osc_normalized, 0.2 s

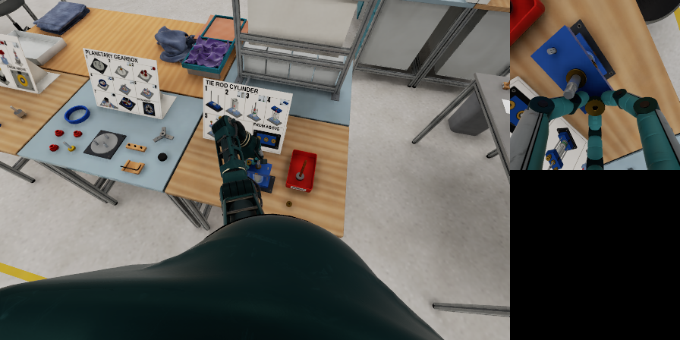R 550 141 956, 0 0 -100, -38 93 0, 21, tips 0 -18 152, 16 9 152, -16 10 152. Base. Camera 95 14 1720, 48 11 -87, 21 -98 0

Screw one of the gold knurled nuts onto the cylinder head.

[0.000, 0.000, 0.000, 0.000, 0.000, 0.000, 0.71, 0.000, -0.025, 0.013, 0.032, 0.019, 0.013, -0.033, 0.020, 0.015, 0.000, 0.000, 0.000]
